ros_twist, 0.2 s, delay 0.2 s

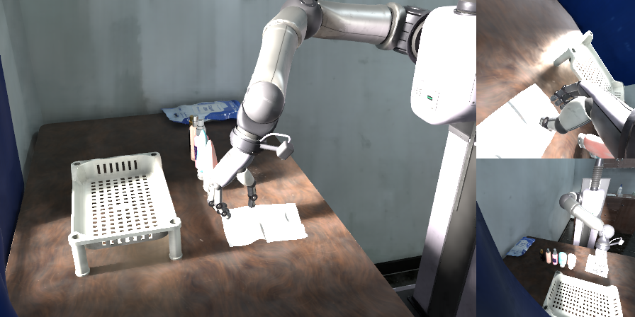R 546 100 826, -27 0 -96, 96 0 -27, 35, tips 12 16 104, 18 63 105, 3 63 105, -10 63 102. Camera 738 835 1325, -22 -86 -46, -97 25 0

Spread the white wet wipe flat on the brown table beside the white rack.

twist: {linear: {x: -0.042, y: 0.051, z: -0.027}, angular: {x: -0.03, y: -0.32, z: -0.01}}
gripper: {position: 0.034}
thumb: {thumb_x: 0.000, thumb_y: 0.000, thumb_z: 0.000}
index: {index_x: 0.000, index_y: 0.000, index_z: 0.000}
middle: {middle_x: 0.000, middle_y: 0.000, middle_z: 0.000}
ring: {ring_x: 0.000, ring_y: 0.000, ring_z: 0.000}
